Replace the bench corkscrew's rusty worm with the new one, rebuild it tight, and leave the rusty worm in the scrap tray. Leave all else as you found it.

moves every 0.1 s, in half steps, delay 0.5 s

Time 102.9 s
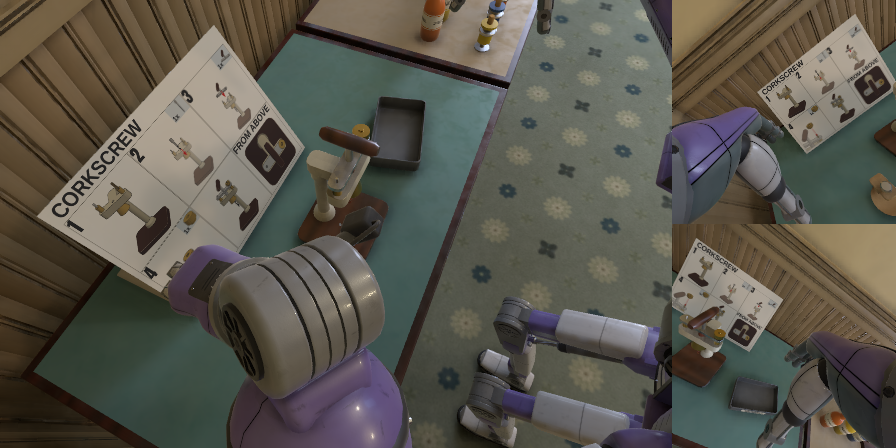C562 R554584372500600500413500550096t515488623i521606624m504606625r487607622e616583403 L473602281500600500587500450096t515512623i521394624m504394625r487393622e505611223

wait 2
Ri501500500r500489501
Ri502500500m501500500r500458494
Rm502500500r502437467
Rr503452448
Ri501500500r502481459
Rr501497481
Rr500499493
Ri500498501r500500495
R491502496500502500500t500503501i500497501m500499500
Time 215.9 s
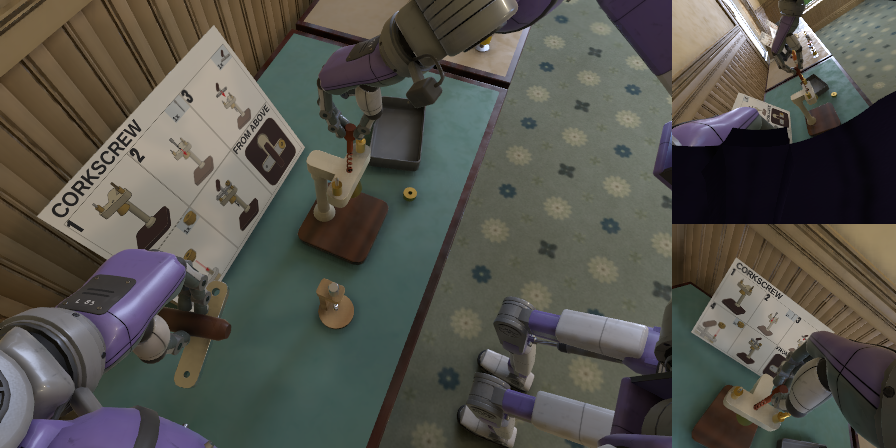C562 R503602342500600501410500544009t515533624i524556625m506558625r490543556e581567381 L461596275500600500484500401016t514469624i523438625m506437625r490457556e505590223

R500490502
Rt499511496m499492496
hold
hold
R504494501
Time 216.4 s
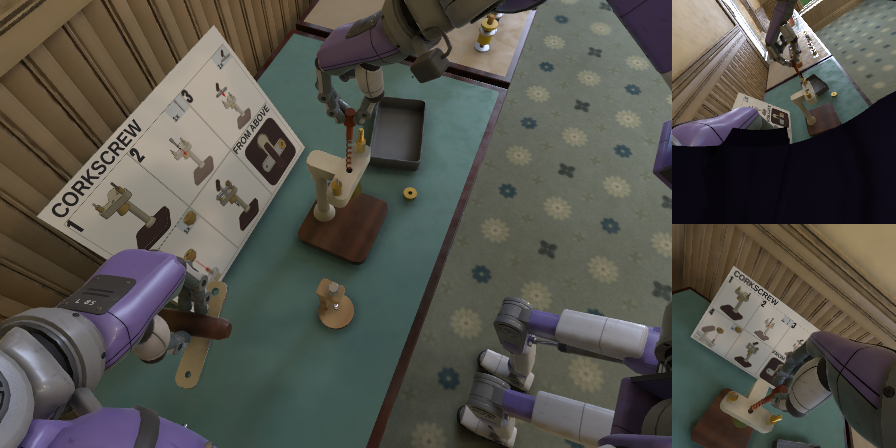C562 R503596342500600501410500544009t515533624i524556625m506558625r490543556e581564380 L461596275500600500484500401016t514469624i523438625m506437625r490457556e505590223

R508488502
R515482500
R518476500
R527472507498500500500
R535474517498500501500
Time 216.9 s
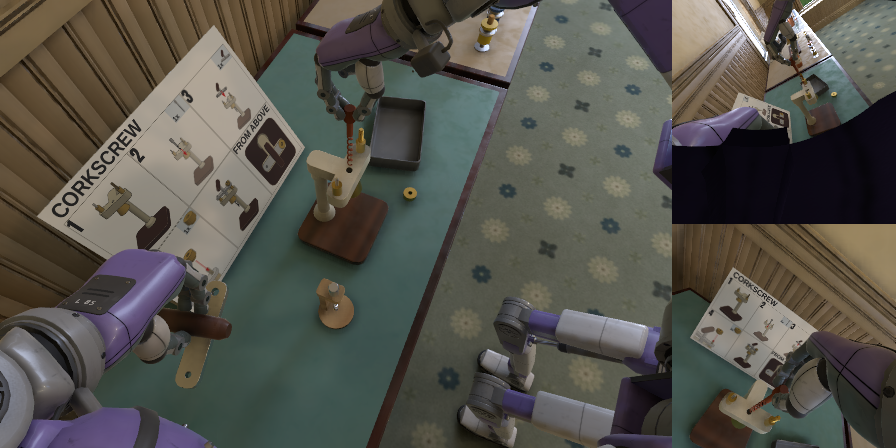C562 R503595342500600501410500544009t515533624i524556625m506558625r490543556e581564380 L461596275500600500484500401016t514469624i523438625m506437625r490457556e505590223

R540488539495502503500
R543504558491504504500e558516548
R547512567489506503500
R550514570489506503500
R549516570490504506500
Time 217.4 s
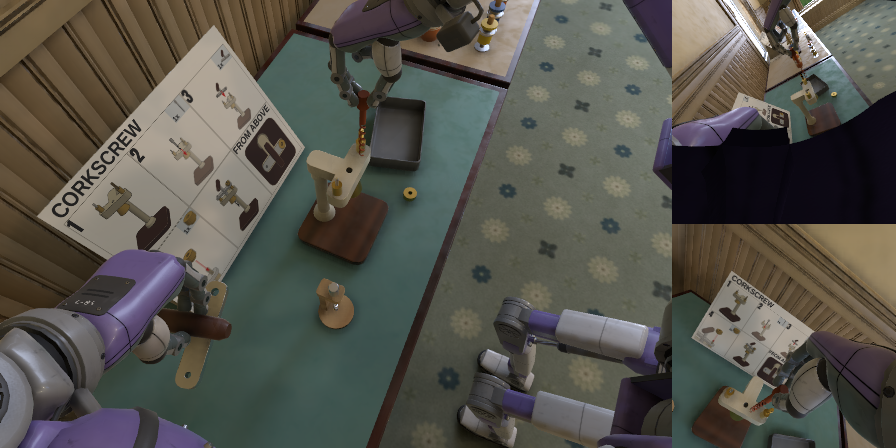C562 R509588344499600500410499544008t515533624i524556625m506558625r490543556e586561383 L461596275500600500484500401016t514469624i523438625m506437625r490457556e505590223

R543520568490504506500t499512497
R534530562484504506500t499513496i499497499m500491495
R528542554477504509500t500515496i499496499m500490495
R521554548475504510500t499510497i499498499m500492496
R518562550474504512500e577554521
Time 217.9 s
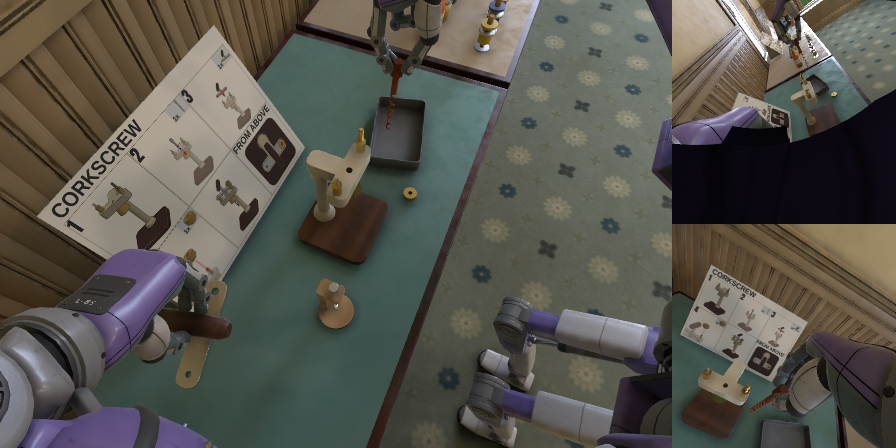C562 R522591361494599491412499548008t515533624i524556625m506558625r490543556e604569396 L461596275500600500484500401016t514469624i523438625m506437625r490457556e505590223

R514562553474502514500
R513560555472502514500t499512496m500491496
R514560553472504514500t499511497
R516560551472504514500
R516562551472502514500
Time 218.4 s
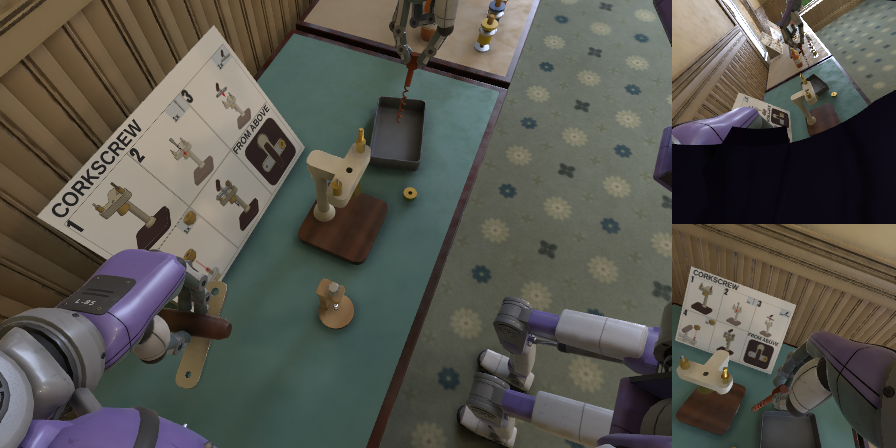C562 R529604375485595472414502552009t515533624i524556625m506558625r490543556e624583404 L461596275500600500484500401016t514469624i523438625m506437625r490457556e505590223

R513564555472502514500
R514564553472504514500t500512496 Lt506469486
R514564551472504514500t500514495i499497499m499490495
R514566551474504514500t500512496i500498500m499491496
R513566549474504512500t500513495i499497499m499490495
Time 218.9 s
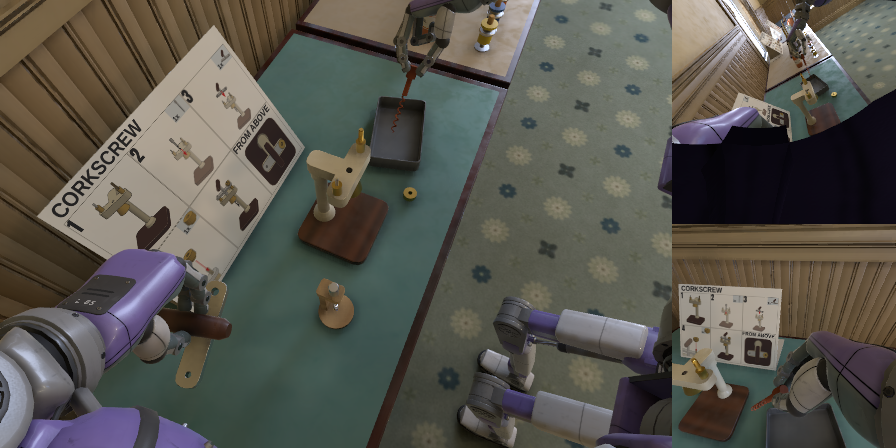C562 R532620389472581448415504553009t515533624i523556625m507558625r490543556e641596404 L461596275500600500484500401016t514469624i523438625m506437625r490457556e505590223

R510554535481502510500t500515495i499495499m499489495
R506538518490502508500t500516495
R502530509493502504500
R500530506493500502500t500512496i500497498m501490495e496524499
R499532506493500502500t500510497i500498499m501491496e495544495
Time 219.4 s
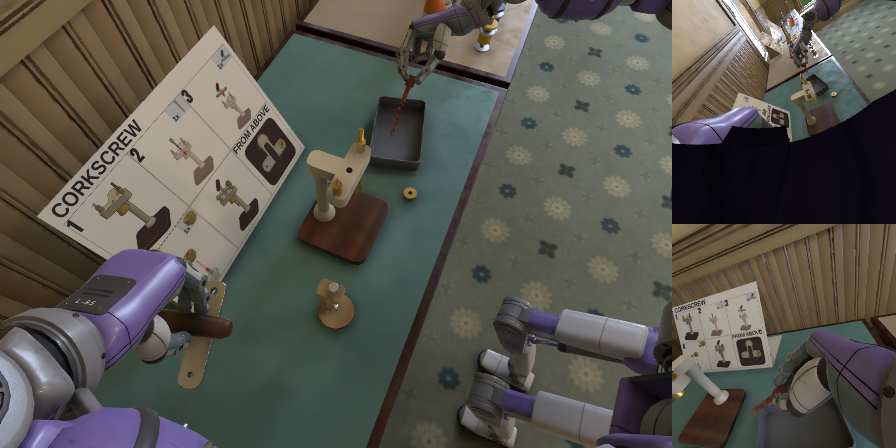C562 R536637402461561431416507554009t515534624i524556625m506558625r490543556e647603403 L461596275500600500484500401016t516469624i523438625m506438624r490457556e505590223

R501536504493500504500e498558491
R504538507495500505500e499562487
R505542505495500503500t499512496e498568485
R503540505493500502500t499511497e495570480
R503538503493500502500e493566478
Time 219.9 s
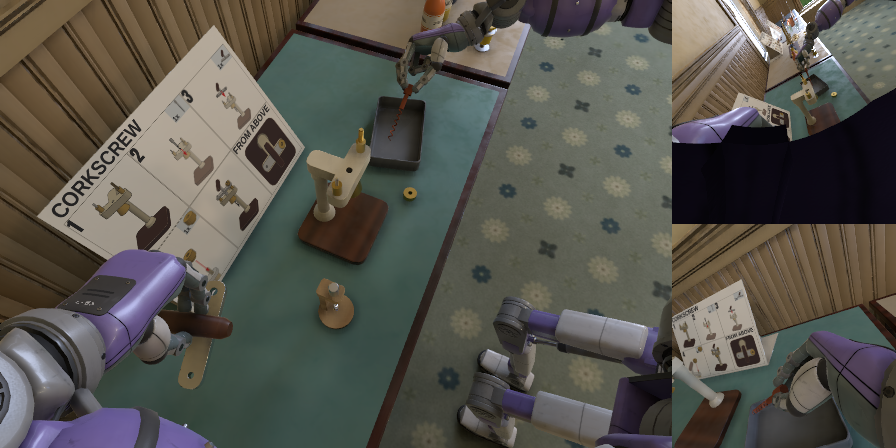C562 R536646405458553427416508554008t515534624i524556625m507558625r490543556e646609403 L461596275500600500484500401016t516469624i523438625m506438624r490457556e505590223

R503532503495500503500e493556478
R503522503497500503500
R501516502e497528489
R500506500498500501500
hold
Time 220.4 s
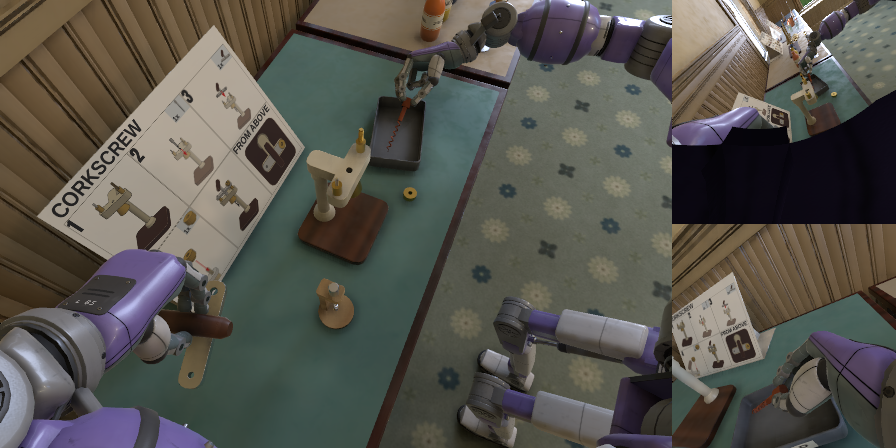C562 R537656407456548424416508553009t515533624i524556625m507558625r490543556e645627398 L461596275500600500484500401016t516469624i523438625m506438624r490457556e505590223

R500498500500500500500
hold
hold
R500502500
R500508498t500511497
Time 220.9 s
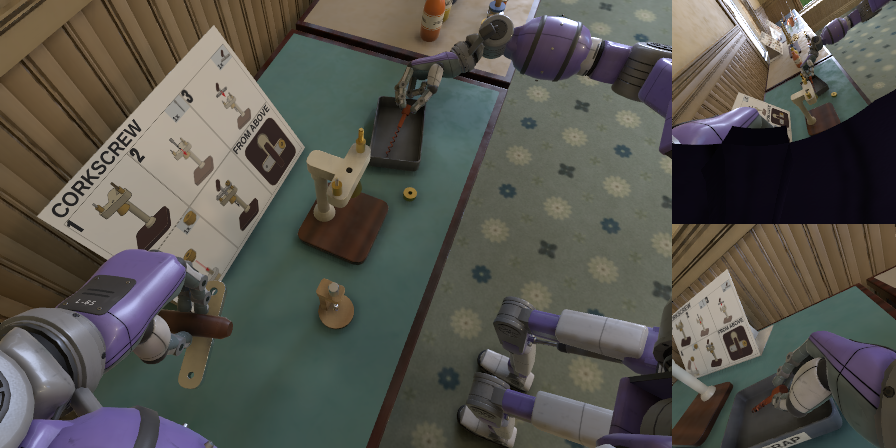C562 R538660407455545423416508553009t515533624i524556625m507558625r490543556e644634395 L461596275500600500484500401016t516469624i523438625m506438624r490457556e505590223

R500508498t500505499i500499500m500496498e500512494
Rt500499500i500501500m500501500 Lt503469486m500514494
hold
Rt500499500i500502500m500501500
Rt500498500i500502500m500502500
Rt500497500i500504500m500503500
Rt500492500i500511500m500509500r500498504
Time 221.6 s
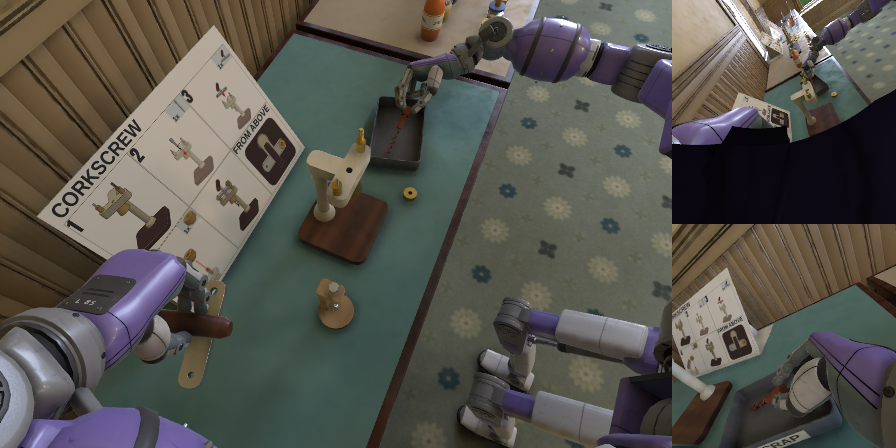C562 R537661407455545423416508553010t515533624i524556625m507559625r490543556e644635395 L461596275500600500484500401016t516469624i523438625m506438624r490457556e505590223

Rt500492500i500512500m500510500r500497506
Rr500498507
Rr500499505
Rr500500504
hold
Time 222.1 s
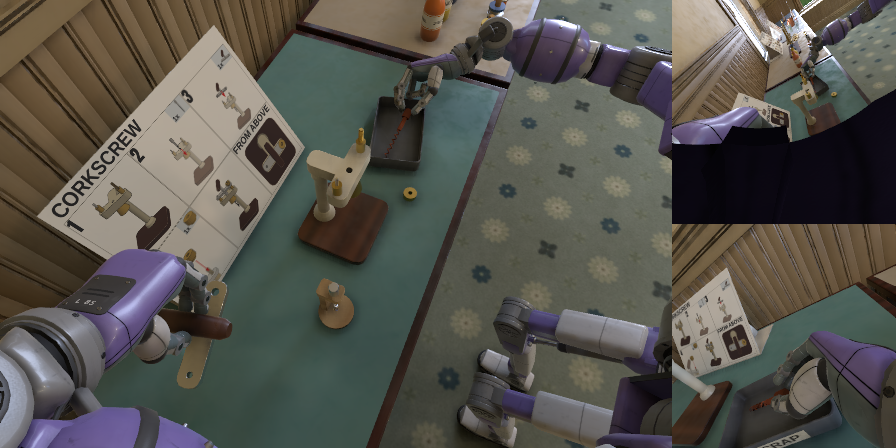C562 R538661407456545423416508553017t515529625i524560625m507563625r490543556e644635395 L461596275500600500484500401016t515469624i523438625m507438625r490457556e505590223

hold
hold
R500494498
R500484498502500499500
R500470498504500499500
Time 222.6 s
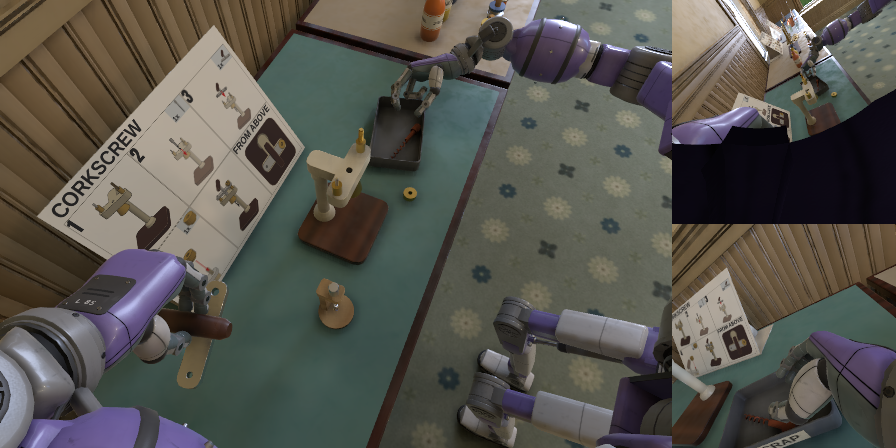C562 R538661407456545423416508553034t514522625i524571625m507572625r490540566e644635395 L461596275500600500484500401016t515469624i523438625m507438625r490457556e505590223

R501458496507498498500
R501444496509498496500
R497434495511498497500
R496424484516498496500
R497420472518498492500
R496428460523498489500
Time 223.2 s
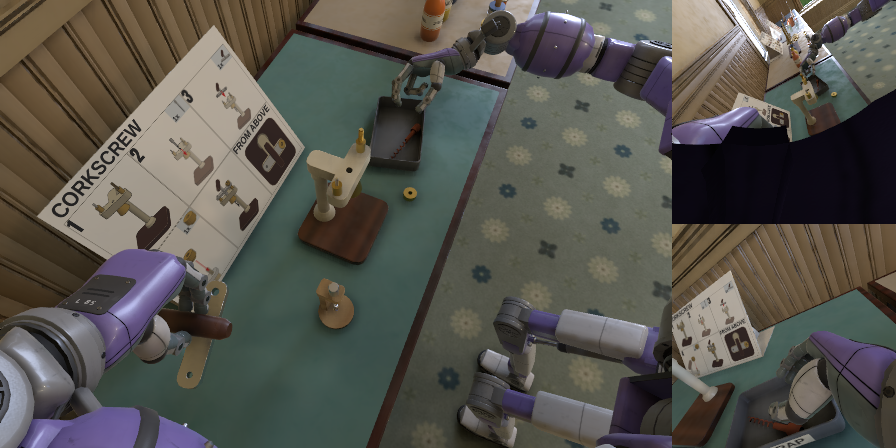C562 R538655406456548424416507553034t514522625i524571625m507572625r490540566e646631396 L461596275500600500484500401016t515469624i523438625m507438625r490457556e505590223

R493434447528498486500
R492444442529498484500 Lt505468486i497518493
R490448440529498484500
R491448438529496484500
R492446434531496485500
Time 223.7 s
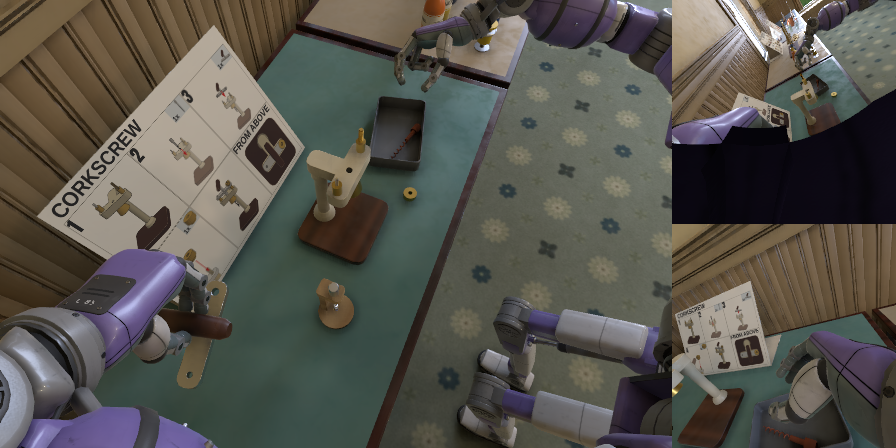C562 R537636401461563432415504553035t514522625i524571625m507572625r490540566e647619401 L461596275500600500484500401016t515469624i523438625m507438625r490457556e505590223

R495448437531498485500
R496448441531498485500
R495448439531498485500
R491448436529498484500
R487454435529496484500e398448489
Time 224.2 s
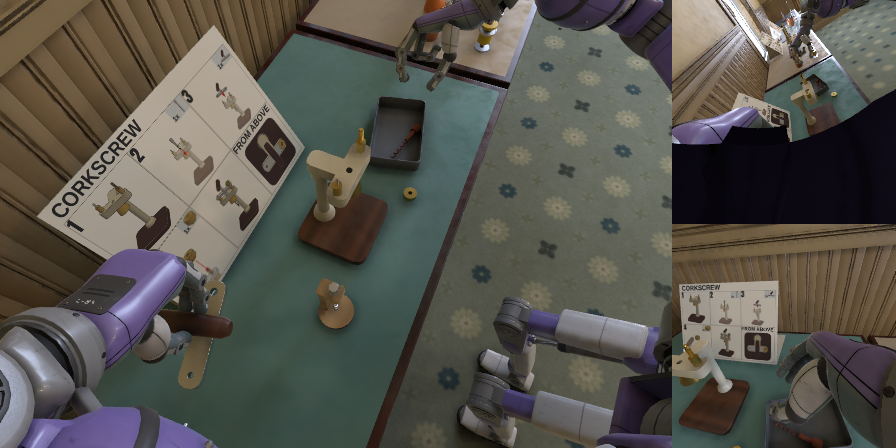C562 R535622385474584453414502552035t514522625i524571625m507572625r490540566e636614404 L461596275500600500484500401016t515469624i522438625m507438625r490457556e505590223

R486458433529496484500e407428483
R483470430521498489500e425426479
R476482422514498493500e436428476
R470494414510496494500e436426468
R466498413507496496500e442426461
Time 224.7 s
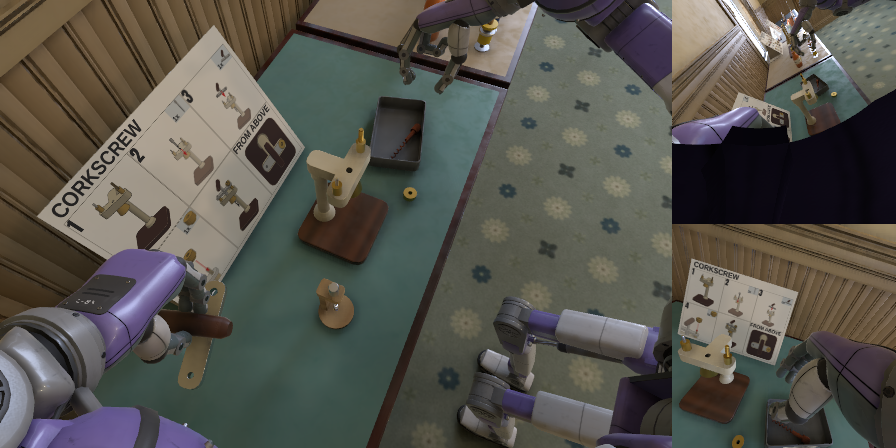C562 R533609369487597478414500551035t514522625i524571625m507572625r490540566e611606404 L461596275500600500484500401016t515469624i522438625m507438625r490457556e505590223

R465500411507496496500e438430452
R464502413507498496500e439434446
R464504415507498496500
R463502417507496498500
R461508418505496497500
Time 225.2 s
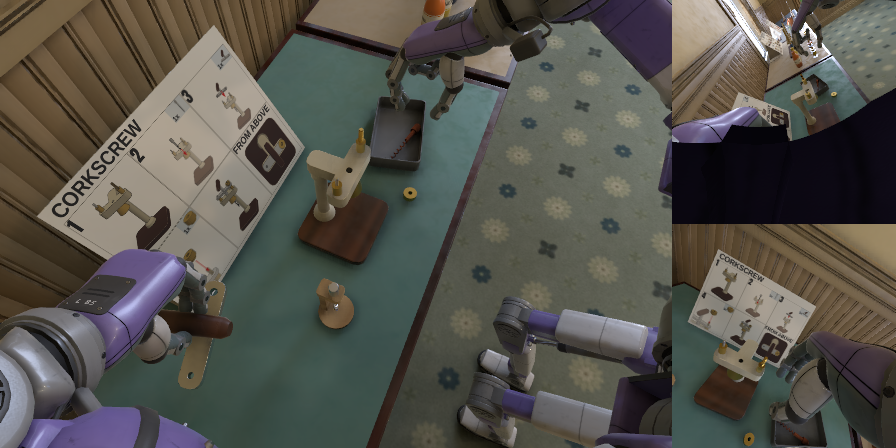C562 R526605348496600492413500548035t514522625i524571625m507572625r490540566e592585396 L461596275500600500484500401016t515469624i522438625m507438625r490457556e505590223

R457516423502498499500e447482433
R451524424502498500500e457474432
R446530427
R447536431500498502500
R446540435
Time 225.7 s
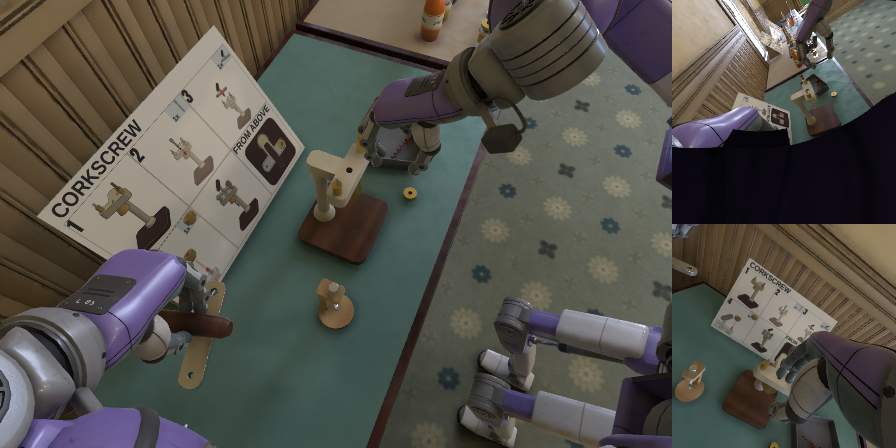C562 R516606325500600499411500546035t514522625i524571625m507572625r490540566e574574379 L461596275500600500484500401016t515469624i522438625m507438625r490457556e505590223

R454544445 Lt503469486i499518493
R462548455500498502500
R478552474
R494550490
R500544498
